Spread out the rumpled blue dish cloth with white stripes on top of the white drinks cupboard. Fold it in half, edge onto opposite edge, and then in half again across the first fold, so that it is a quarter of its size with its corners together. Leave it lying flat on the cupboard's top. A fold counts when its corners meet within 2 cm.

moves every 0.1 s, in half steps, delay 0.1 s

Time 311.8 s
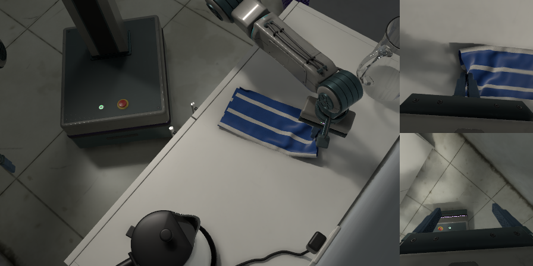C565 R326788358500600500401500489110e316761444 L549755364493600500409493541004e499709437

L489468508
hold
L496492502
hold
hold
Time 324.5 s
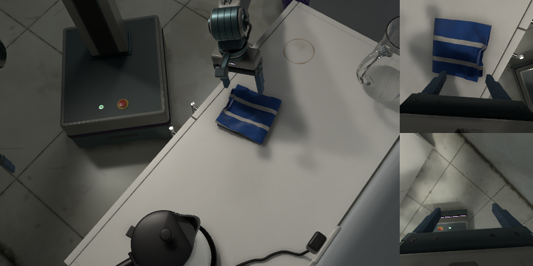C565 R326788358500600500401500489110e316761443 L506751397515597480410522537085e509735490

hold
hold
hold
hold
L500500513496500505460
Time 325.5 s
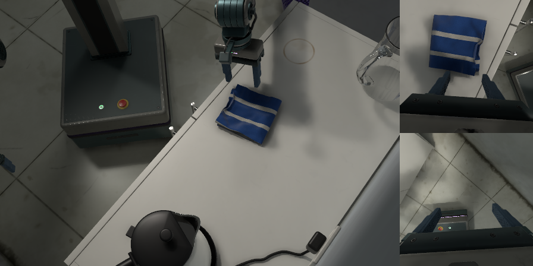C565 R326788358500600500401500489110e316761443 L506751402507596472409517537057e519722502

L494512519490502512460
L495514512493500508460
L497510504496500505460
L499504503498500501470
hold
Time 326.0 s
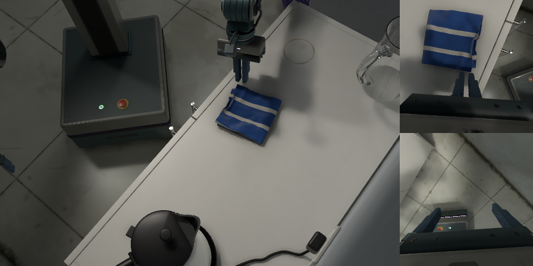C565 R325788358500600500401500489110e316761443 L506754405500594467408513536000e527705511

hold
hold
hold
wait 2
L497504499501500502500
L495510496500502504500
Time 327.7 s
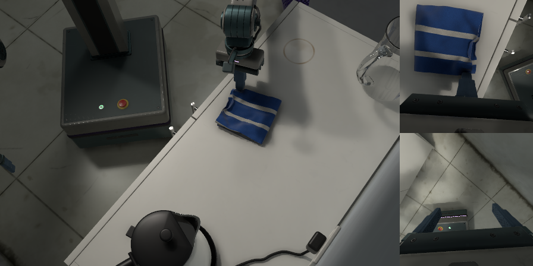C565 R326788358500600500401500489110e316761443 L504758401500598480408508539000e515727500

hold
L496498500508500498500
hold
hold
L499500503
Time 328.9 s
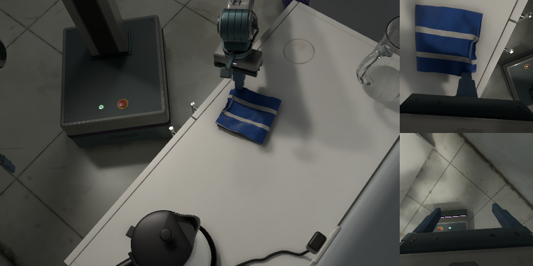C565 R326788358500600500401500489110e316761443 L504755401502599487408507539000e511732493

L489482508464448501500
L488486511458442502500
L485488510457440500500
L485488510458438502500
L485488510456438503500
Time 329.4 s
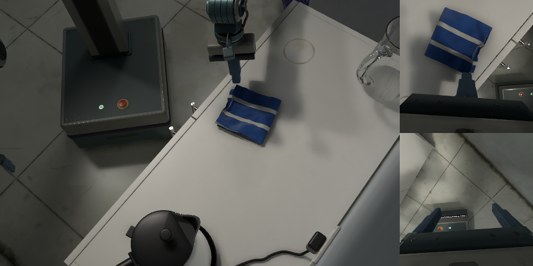C565 R326788358500600500401500489110e316761443 L502751403511593466401512504000e520719506

L488488511456438503500
L488488515455438501500
L488486515455438501500
L491488514464448501500
L496490509478468500500
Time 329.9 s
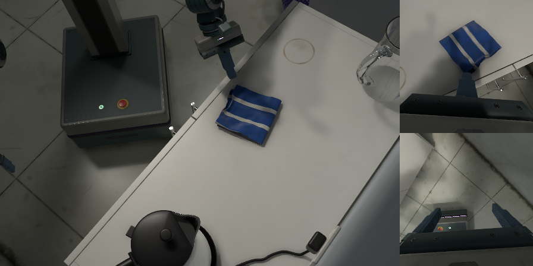C565 R326788358500600500401500489110e316761443 L499749405532578446412503452000e519720516

L498494505
hold
hold
L503496492515522494540
L507496483529544491540
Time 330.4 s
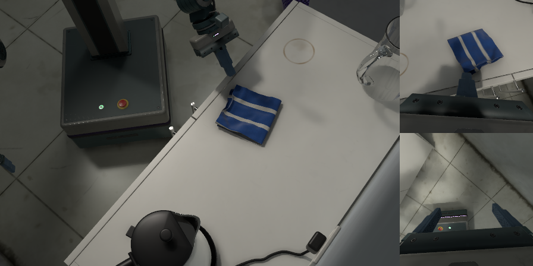C565 R326788358500600500401500489110e316761443 L499748406538574445417500444000e518722516

L512494476541562488540
L514494475545566488540
L515494476544566486540
L515494476544566486537
L514494479544568486500
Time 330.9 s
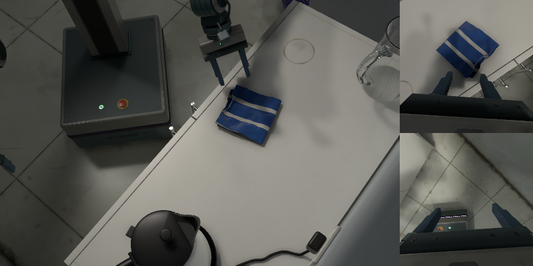C565 R326788358500600500401500489110e316761443 L502748401524586454403517482069e520720509

L515496481544566489500
L514504484539556489500
L510516486536542490500
L504526491528526492500
L500532496520512494500
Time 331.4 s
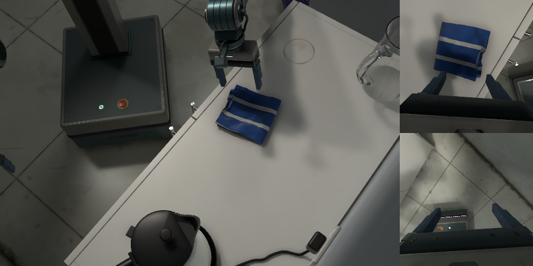C565 R326788358500600500401500489110e316761443 L505749397515596475409523533085e509734490

L498524501
L499510503504500498500
hold
hold
hold
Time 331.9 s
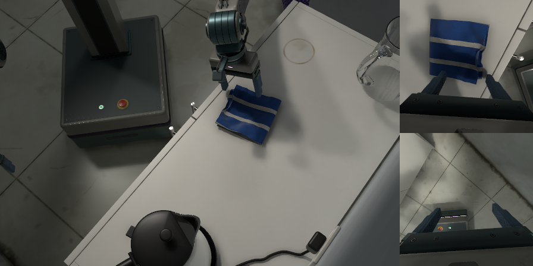C565 R326788358500600500401500489110e316761443 L505753396516597481410522538085e506738488

L500508500503500501500
L502518499504500500500
L505520497
L509514495503500501500
L513504495
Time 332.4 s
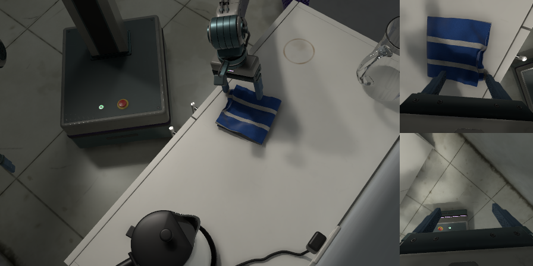C565 R326788358500600500401500489110e316761443 L506756396516597483410521538085e504739487

L513498495499500498500
L515494494497498490500
L512488496493498481500
L508484498490498476500
L507482501487498471500
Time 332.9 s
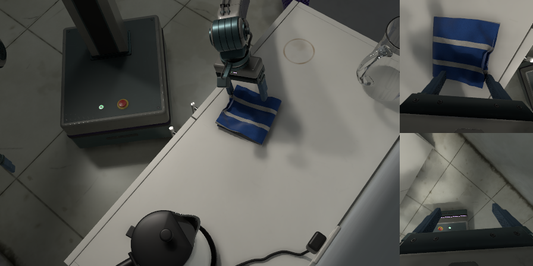C565 R326788358500600500401500489110e316761443 L509756394521596482411526537085e504740487

L507480501485496467500
L504480500485496467500
L503484501489498474500
hold
hold
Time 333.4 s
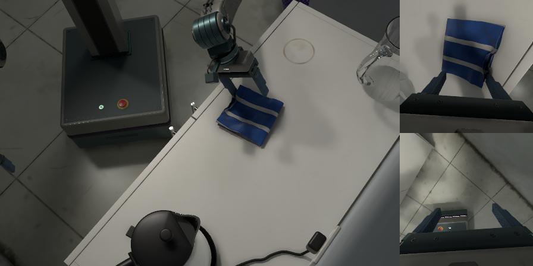C565 R326788358500600500401500489110e316761443 L510753394541587474419548532085e499745489

hold
hold
L493496504500500504500
L488492506502500508500
L484488508500500513500
L483482511500502518500
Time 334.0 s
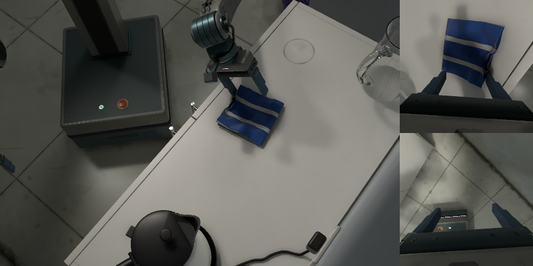C565 R326788358500600500401500489110e316761443 L510753394540588474418547532085e500744489

L485478510499502523500
L488476511497502524500
L491482509499502519500
hold
hold
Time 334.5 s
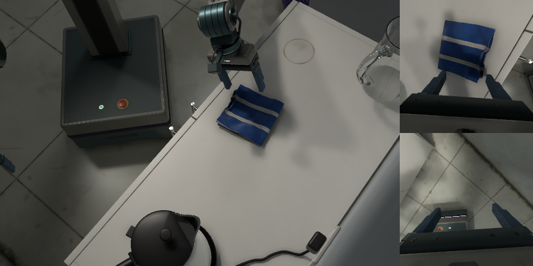C565 R326788358500600500401500489110e316761443 L507749396527592473412535533085e508736492

L498496501
L498496501
hold
L496496505492490502500
L490496512478472509500
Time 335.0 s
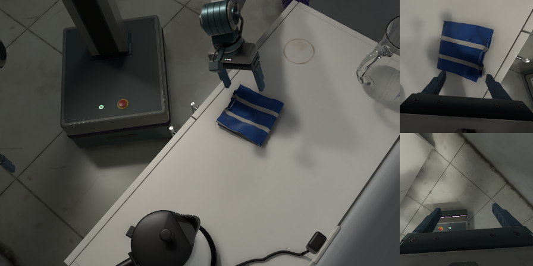C565 R326788358500600500401500489110e316761443 L507749396525593473412533533085e509735492

L485496519466456513500
L483494524459448517500
L482494525458446520500
L482494523458444520500
L482494523458444520500
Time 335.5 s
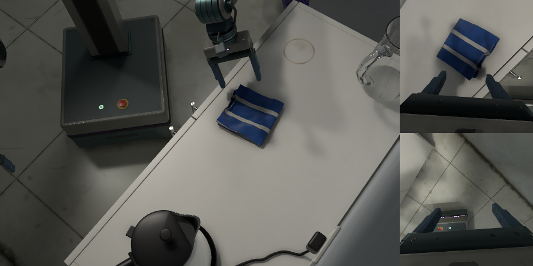C565 R326788358500600500401500489110e316761443 L505749400527587459404527495085e516727504

L484494522458444520500
L485492524458444520500
L486492525458446520500
L487494523465456516500
L491496514478472509500
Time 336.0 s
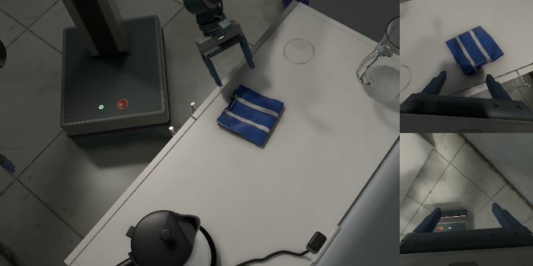C565 R326788358500600500401500489110e316761443 L502748405535577446413506451085e521717514

hold
L498496501
hold
hold
L496498488512524498460
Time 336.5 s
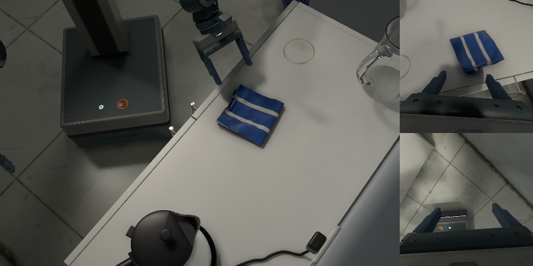C565 R326788358500600500401500489110e316761443 L501748406538574444417500444085e520718517

L493498474526548493460
L491498462536566490460
L488500459537570490460
L488500459537572490464
L487498462537572490500
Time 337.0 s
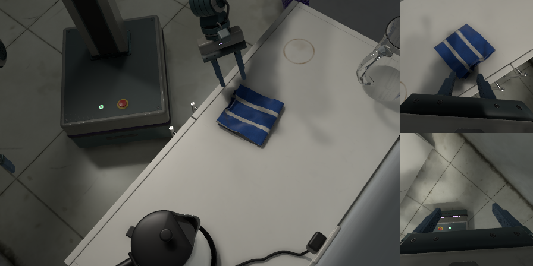C565 R326788358500600500401500489110e316761443 L500748399522583449403512478045e520719511

L490498463538572491500
L490498464538572491500
L491504466537564492500
L493512470536554495500
L495522478530536498500
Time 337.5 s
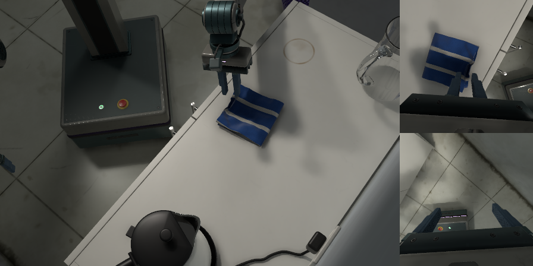C565 R326788358500600500401500489110e316761443 L498749391506594467407517532022e510734492

L496526484528520501500
L496520493
hold
L499500503
hold
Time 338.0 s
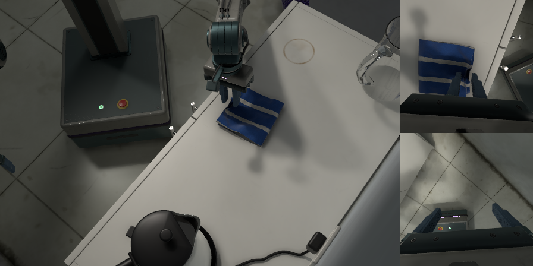C565 R326788358500600500401500489110e316761443 L498753388502598481412510545022e500742479

hold
hold
L498506501503500501500
L498514501
L498522501
L499522503501500502500
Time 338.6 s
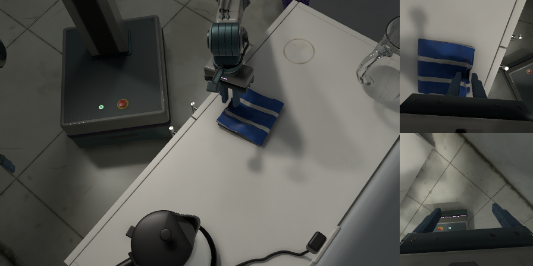C565 R326788358500600500401500489110e316761443 L498755388501598482411509545022e499742479

L499516503
hold
hold
hold
L496496502500500500478
hold
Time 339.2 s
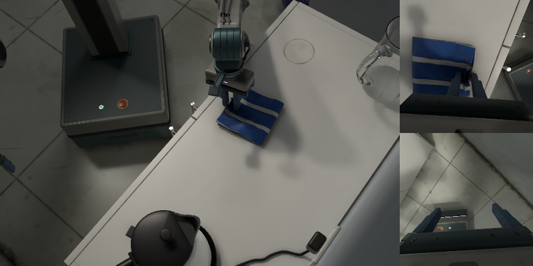C565 R326788358500600500401500489110e316761443 L498758388501598483411509546022e499743480

hold
hold
hold
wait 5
L500496500499500498500
L504486498494498489500
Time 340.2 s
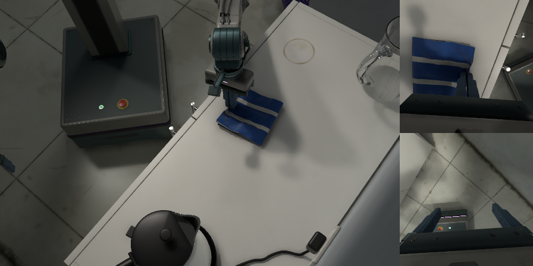C565 R326788358500600500401500489110e316761443 L498758389501598483411508546002e499743480

L507474496489496479500
L511462494485494472500
L512454494483494468500
L514454493484494470500
L514458493486496473500
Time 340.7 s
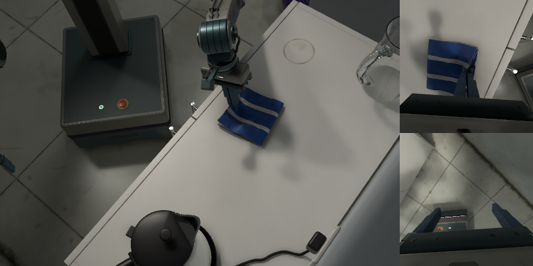C565 R326788358500600500401500489110e316761443 L500752387517595475413526541002e497744480

L511472494491498482500
hold
hold
L499496503
hold
hold
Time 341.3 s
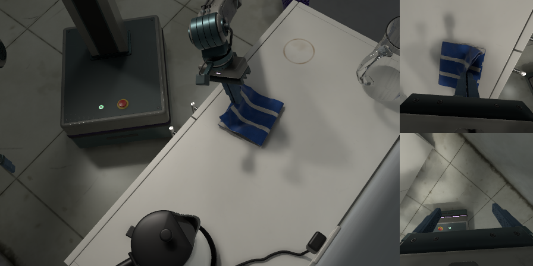C565 R326788358500600500401500489110e316761443 L502748386526592470415537539002e496745479

L507476496498498496500
L520454490495498494500
L534434482
L544430477
L553434472501500502500
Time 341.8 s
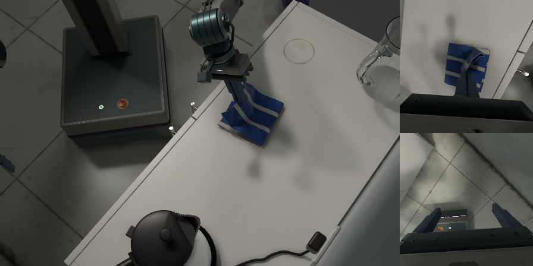C565 R326788358500600500401500489110e316761443 L505742385529591469416539537002e498742477

L558442468503502505500
L563452465506502512500
L566464463509504518500
L569476464511504521500
L571486463511504521500
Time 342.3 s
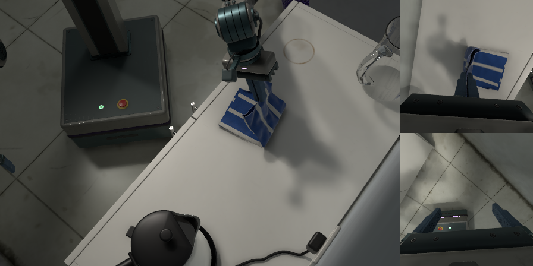C565 R326788358500600500401500489110e316761443 L517731377523593472414533539002e504732467

L569498464511504521500
L566508463511504521500
L559518467511504521500
L552524470510502520500
L544526477508502516500
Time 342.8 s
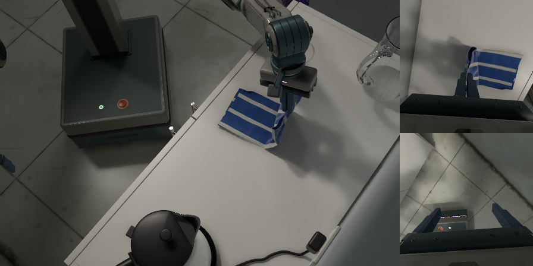C565 R326788358500600500401500489110e316761444 L532732369505598480412514544002e505723455

L535524481506502512500
L523516488504502507500
hold
hold
hold
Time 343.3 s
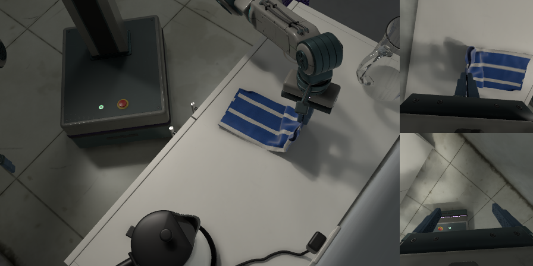C565 R326788358500600500401500489110e316761444 L540737365496599484411504546002e504717448

hold
L482484509496498493500
L468474517492496484500
L450466526485496476500
L440466531483496473500
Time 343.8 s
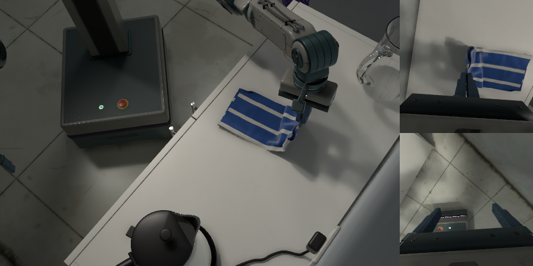C565 R326788358500600500401500489110e316761444 L538735366500598482411508545002e504719451

L433472535482496471500
L431482536484494470500
L431494536485494472500
L430502534486494473500
L431512536487496475500
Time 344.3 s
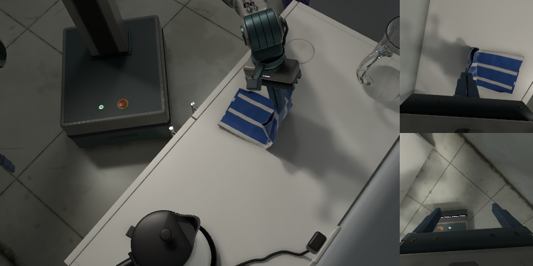C565 R325788358500600500401500489110e316761444 L525731373522593471414533539002e504729464

L433520535488496477500
L436530533489496479500
L440536531490496480500
L449542527492498484500
L456546523494498488500
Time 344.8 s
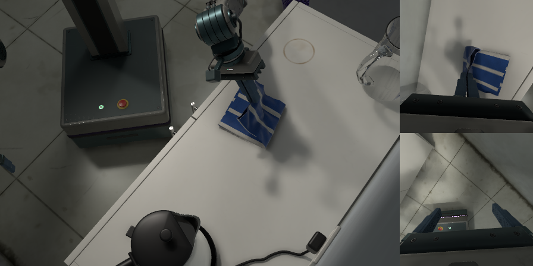C565 R326788358500600500401500489110e316761443 L511736380538585464420550533002e498741473

L466544518
L473538514497498495500
L484524508
hold
hold
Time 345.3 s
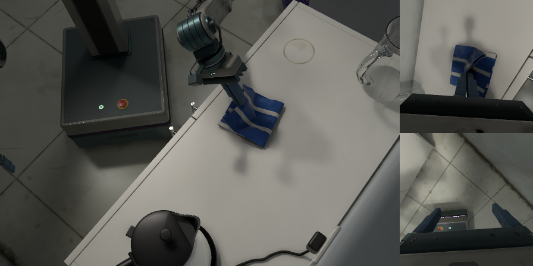C565 R326788358500600500401500489110e316761443 L504745383544581462423556530002e490750479

hold
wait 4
L512480496501502502500
L527462491503502505500
L542446485506502508500
L548440479506502512500
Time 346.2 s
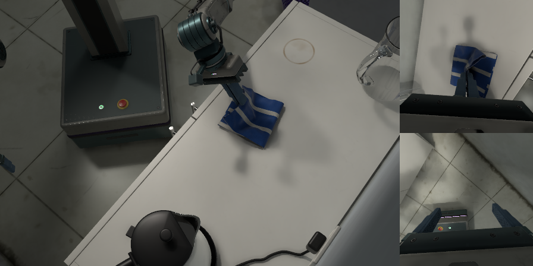C565 R325788358500600500401500489110e316761443 L506742382542582462422554531002e494746476

L555444476508504516500
L560452473511504521500
L564464471513504525500
L566472470514504527500
L567484469515506528500
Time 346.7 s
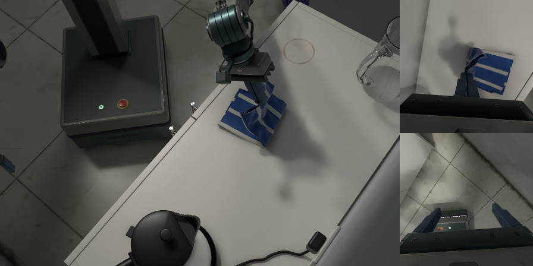C565 R326788358500600500401500489110e316761443 L518733377531589468417542537002e502735469

L567492468515506528500
L563504469514506527500
L558512472513504525500
L552518475512504523500
L543518480509502518500
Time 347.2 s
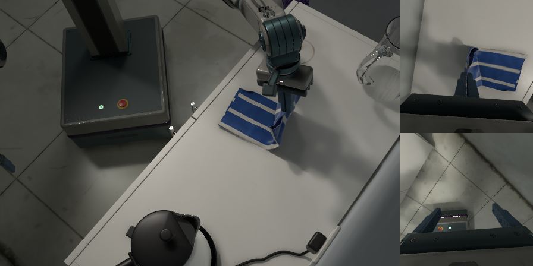C565 R326788358500600500401500489110e316761444 L532733370510597477412520544002e505725458

L512502494502500504500
L480486510494498488500
L450476526487496475500
L435476536484496470500
L427486538483494468500
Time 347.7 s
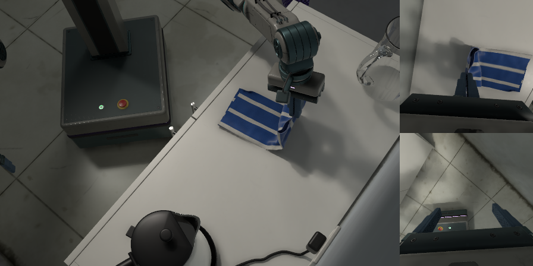C565 R326788358500600500401500489110e316761444 L534734369510597478412519544002e505724457

L427496538484494470500
L429508537484494470500
L431516536485496472500
L431528536487496475500
L434536534487496480500
